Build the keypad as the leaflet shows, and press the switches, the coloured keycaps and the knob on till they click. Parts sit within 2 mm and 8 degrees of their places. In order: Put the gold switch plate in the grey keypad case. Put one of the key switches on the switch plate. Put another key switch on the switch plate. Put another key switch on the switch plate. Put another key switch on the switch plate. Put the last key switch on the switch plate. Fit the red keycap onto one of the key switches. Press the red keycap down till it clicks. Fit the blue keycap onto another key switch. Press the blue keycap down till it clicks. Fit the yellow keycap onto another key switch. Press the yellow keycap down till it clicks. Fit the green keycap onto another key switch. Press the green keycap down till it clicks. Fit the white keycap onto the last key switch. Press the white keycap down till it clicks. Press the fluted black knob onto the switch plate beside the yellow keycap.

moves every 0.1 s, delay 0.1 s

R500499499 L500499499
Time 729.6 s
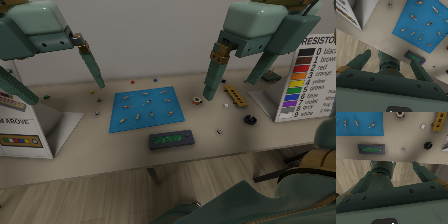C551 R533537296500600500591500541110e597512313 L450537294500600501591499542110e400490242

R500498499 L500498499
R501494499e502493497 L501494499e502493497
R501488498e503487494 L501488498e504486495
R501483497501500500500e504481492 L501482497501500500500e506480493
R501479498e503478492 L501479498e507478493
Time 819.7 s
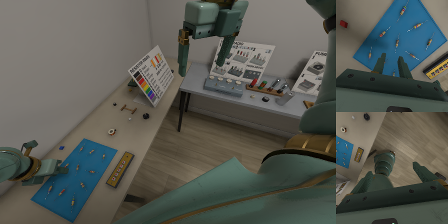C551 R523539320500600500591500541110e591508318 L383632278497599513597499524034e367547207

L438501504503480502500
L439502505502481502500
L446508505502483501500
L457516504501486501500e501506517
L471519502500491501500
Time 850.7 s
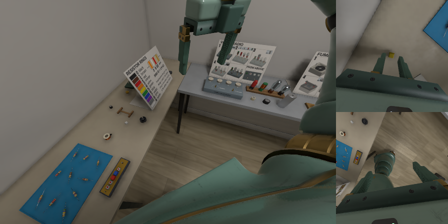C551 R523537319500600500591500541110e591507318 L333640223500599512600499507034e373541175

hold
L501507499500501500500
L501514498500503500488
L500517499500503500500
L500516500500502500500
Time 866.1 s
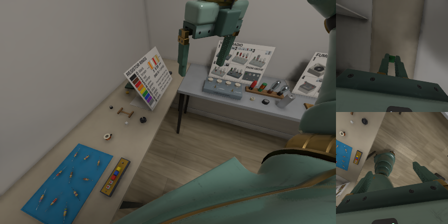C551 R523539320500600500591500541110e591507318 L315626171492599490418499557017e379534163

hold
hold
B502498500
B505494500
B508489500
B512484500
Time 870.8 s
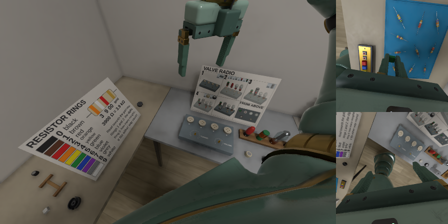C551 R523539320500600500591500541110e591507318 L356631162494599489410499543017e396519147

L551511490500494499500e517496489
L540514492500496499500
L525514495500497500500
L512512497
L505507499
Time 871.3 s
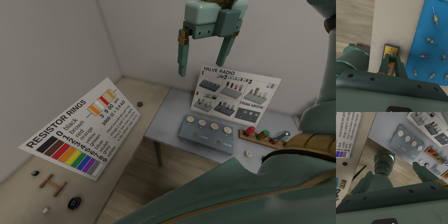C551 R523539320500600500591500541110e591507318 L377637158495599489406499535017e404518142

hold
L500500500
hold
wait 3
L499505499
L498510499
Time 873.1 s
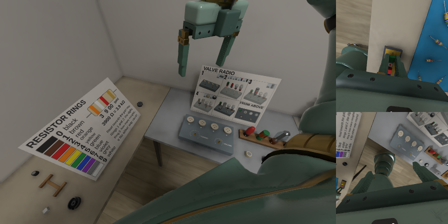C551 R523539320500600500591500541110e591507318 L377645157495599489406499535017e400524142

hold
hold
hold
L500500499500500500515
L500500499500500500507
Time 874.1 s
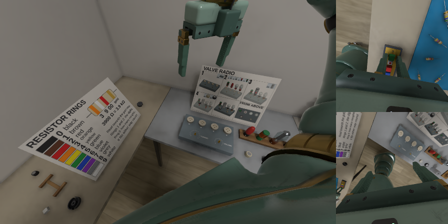C551 R523539320500600500591500541110e591507318 L378643158496600492406499535024e401523142

L500496500506500498500e501494501
L500499500506500498483e500498501
L500502500
L500504500
L500505500
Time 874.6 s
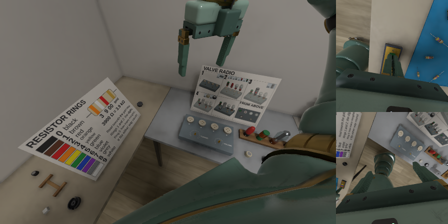C551 R523539320500600500591500541110e591507318 L378642158499600500406499535004e400520143

L500506500
hold
hold
hold
L500496500
L499488502500501500500
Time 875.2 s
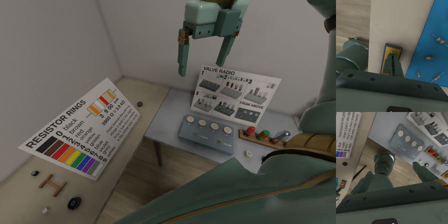C551 R523539320500600500591500541110e591507318 L377643158499600500406499535004e399521144

L499479511499507500500
L500476522499514500530
L499481538499522501500e497492505
L497487550498530502500e489501508
L496493557498534502500e480509512
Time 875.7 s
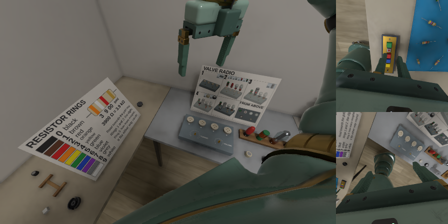C551 R523539320500600500591500541110e591507318 L377634168498600499415499553034e400514145

L498498559498535502500e474515516
L498500560499535502500e472519520
L498499560499535502500e472521523
L498499559499535503500e473522525
L498500559500535503500e474524527
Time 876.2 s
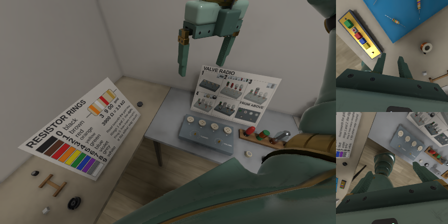C551 R523539320500600500591500541110e591507318 L376632199493600498465500594034e387522154

L498500559500535503500
L498500559501535502500
L499503557501533502500
L500507552501531501500
L499513543501525501500
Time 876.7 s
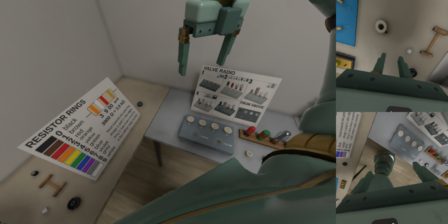C551 R523538320500600500591500541110e591507318 L375632231489599504529499596034e375535171

L499518532500519500500
L499517518500511500500
L500513508501505500500
L500507502
L500502500
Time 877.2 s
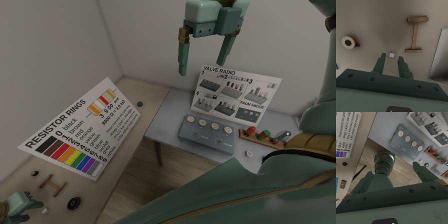C551 R523538320500600500591500541110e591507318 L375640246491599507557499582034e370545183

hold
hold
hold
L501507500500501500500
L501514500500502500488
L500517500500502500500
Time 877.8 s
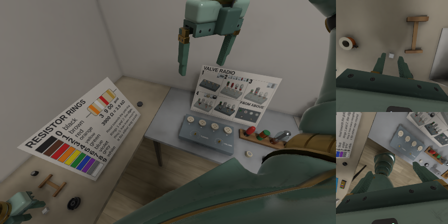C551 R523538320500600500591500541110e591507318 L375642247491599508557499582034e370546184

L500517500
L500515500
L501512500e499504508
L500506499
L500501500
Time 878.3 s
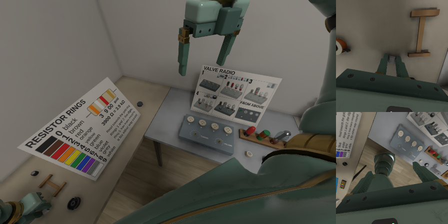C551 R523538320500600500591500541110e591507318 L375651247491599508559499581022e370550188

hold
L500501500500501500492
hold
L501501501500500500500
L500501500
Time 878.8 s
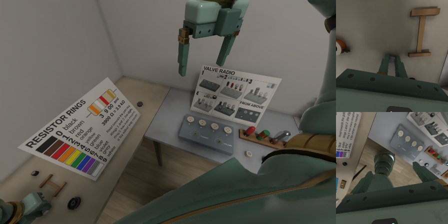C551 R523538320500600500591500541110e591507318 L375651247491599508560499580018e369550188

L500500500500500500496
L500496500
L500491500
L500483500
L500479500
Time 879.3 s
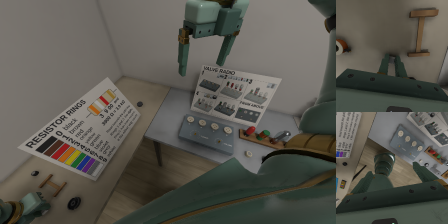C551 R523538320500600500591500541110e591507318 L375649247491599508559499580018e370549187

L500482500
L500488499
L501494499
hold
hold
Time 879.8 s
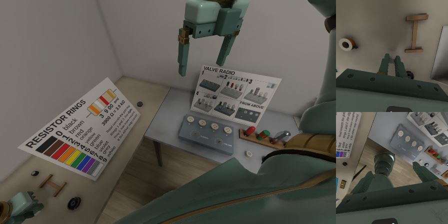C551 R523538320500600500591500541110e591507318 L375641247491599508559499580018e370546184

L500493498500501500500
L500486493500503500500
L501480480500509500500
L501479466500516500500
L502485453500523500500
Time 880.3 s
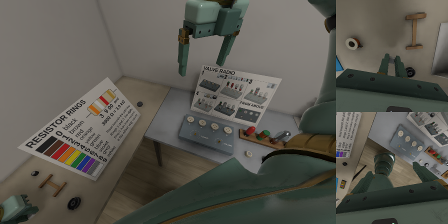C551 R523538320500600500591500541110e591507318 L375636243491599508565499576018e371541178

L503493444500527500500
L504497440500528500500
L505499439500527500500e527468468
L505500440500527500500e526470475
L505500440499528499500e522470484
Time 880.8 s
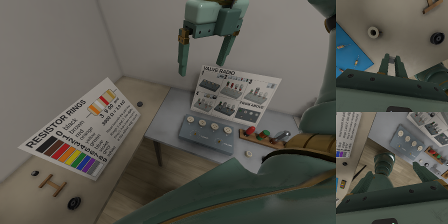C551 R523539320500600500591500541110e591507318 L377632214495599512592500538018e383524159

L505500439499528499500
L504501440500527500500
L503502446500524500500e504481505
L502502452499521501500e509492494
L501505457500519501500e518504480
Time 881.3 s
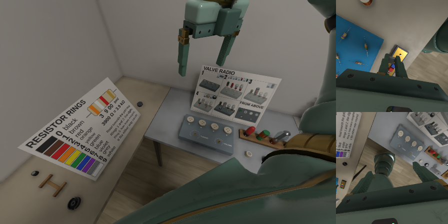C551 R523538320500600500591500541110e591507318 L379632182502599513600499491018e391510156

L502509463500516500500e522513474
L503512473500512500500e517516479
L502511484500508500500e507513489
L501508492e500508497
Le498503500
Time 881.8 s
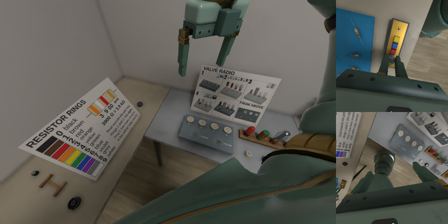C551 R523539320500600500591500541110e591507318 L380638166505599512594500466018e399515146

L500501500499501500500
hold
hold
hold
hold
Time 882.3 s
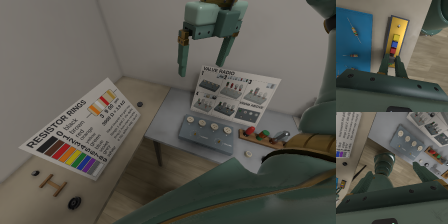C551 R523539320500600500591500541110e591507318 L380639165505599511594499465018e398516146

hold
L501504499
L501509499
L500511500
L499510500
L500507500
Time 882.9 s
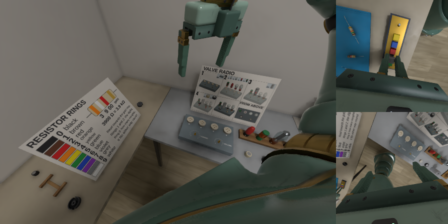C551 R523539320500600500591500541110e591507318 L380642165505599511594499465018e396519147

hold
L500501500
L500501500
L500502500
hold
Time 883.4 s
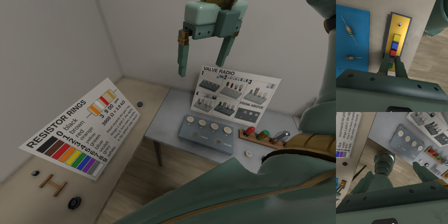C551 R523539320500600500591500541110e591507318 L380644165505599511594499465018e395520148

L500501500
L500501500
hold
hold
L500501499500499500514
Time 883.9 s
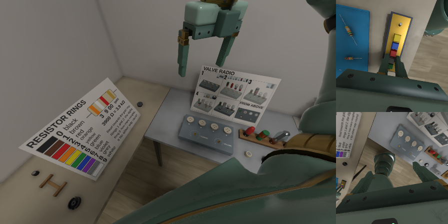C551 R523539320500600500591500541110e591507318 L380645165505599511594499465018e394521148

L500501499500499500507
L500500500
hold
L500497499
L499494496498500501500
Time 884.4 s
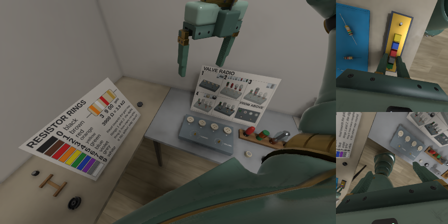C551 R523539320500600500591500541110e591507318 L380645165505599511594499466025e394521148

L498491495496500502500e494489509
L498492497495501502500e488487517
L500495500494500501500e484490520
L502499501494500501500e486495517
L501501501496500502483e491499510
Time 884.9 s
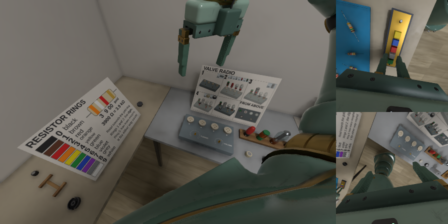C551 R523538320500600500591500541110e591507318 L380641163502600503594499465025e390516153

L500503501e495502504
L499504500e498504500
L499506499e499506498
L500505499e500505498
Le500503499
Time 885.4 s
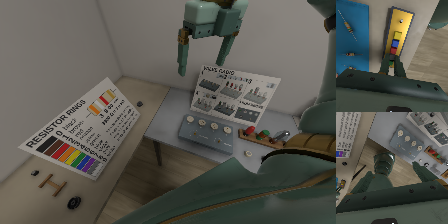C551 R523539320500600500591500541110e591507318 L380643164501600500594499465014e387517156

hold
hold
hold
hold
L500504500500500500514
L500504500500500500511
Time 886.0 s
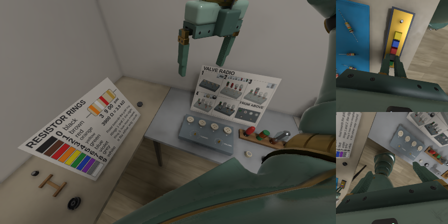C551 R523539320500600500591500541110e591507318 L380643163501600500594499466013e388517156

hold
hold
L500494500
L500487500
L503480505500498500500
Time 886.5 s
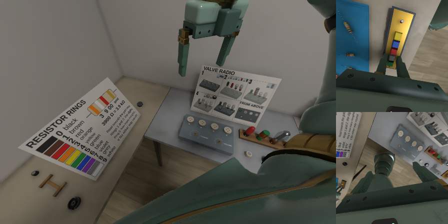C551 R523539320500600500591500541110e591507318 L380643164501600500594500466024e388517156

L509475514500493500500
L509477519500489500514
L502484519500488500500
L493488511500490499500
L485486498e493484517
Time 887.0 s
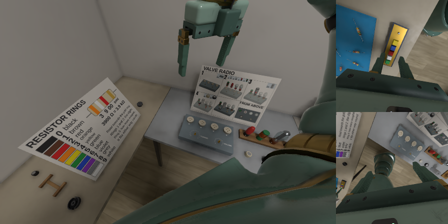C551 R523539320500600500591500541110e591507318 L382632171500600500598500479038e393508154

L486486487501503500500e498483514
L496489480501511501500
L505493482500513501500
L507498489500511500500
L505501495500507499500
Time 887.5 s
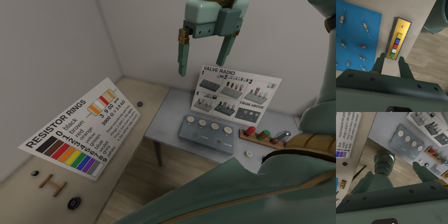C551 R523538320500600500591500541110e591507318 L378626165500600500596500471038e394501158

hold
hold
L501499500
hold
hold
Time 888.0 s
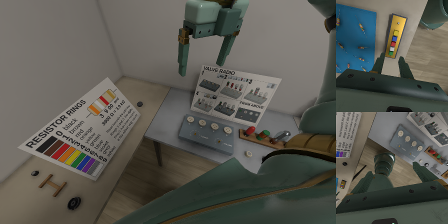C551 R523538320500600500591500541110e591507318 L380627164501600500594499466038e395501156

B501500497
B502501486
B504502472
B507502458
B509503447
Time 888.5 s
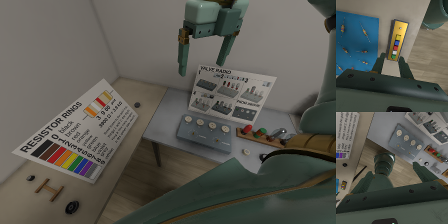C551 R523538320500600500591500541110e591507318 L380626164501600500594499466038e395501157

B511504437
B512504430
B512504427
B512504427
B512504430
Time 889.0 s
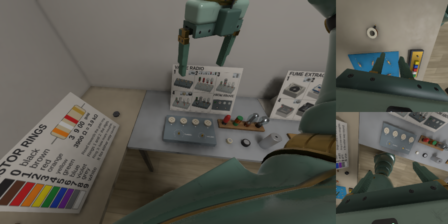C551 R523538320500600500591500541110e591507318 L380627164501600500594499466038e396501156

B510504437
B509504446
B507503458
B505502471
B502501486
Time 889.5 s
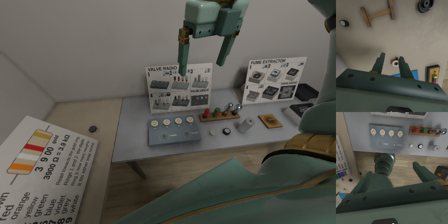C551 R523538320500600500591500541110e591507318 L380626164501600500594499466038e395501156

hold
hold
hold
hold
L493501505500499500500
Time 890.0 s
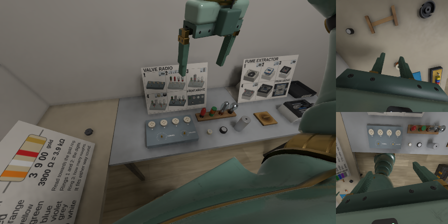C551 R523538320500600500591500541110e591507318 L380627164501600500594499466038e395501157

L483503510500498500500
L468506517500497500500
L456509525500496500500
L449511530500495500500
L447512531500494501500
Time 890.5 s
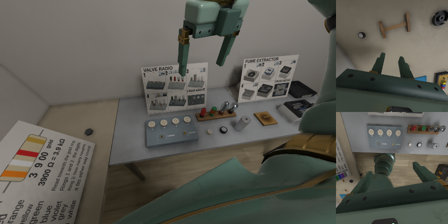C551 R523538320500600500591500541110e591507318 L367629171501600500595499470038e390507158

L453515528500495501500
L462518522500496500500
L476517513
L488514506500499501500
L496508501
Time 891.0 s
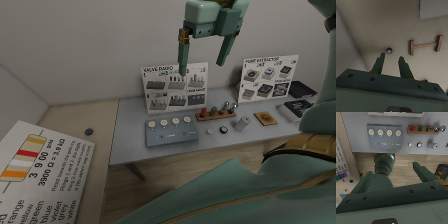C551 R523538320500600500591500541110e591507318 L345637184502600501597498478038e380522164

hold
hold
hold
hold
L500507498
